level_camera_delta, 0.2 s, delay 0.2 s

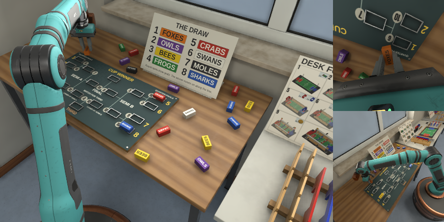R -393 677 1106, 0 100 0, -100 0 2, 23. Camera 1556, 0 71 70, 100 0 0

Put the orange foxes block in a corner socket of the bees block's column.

R464503492500418500477
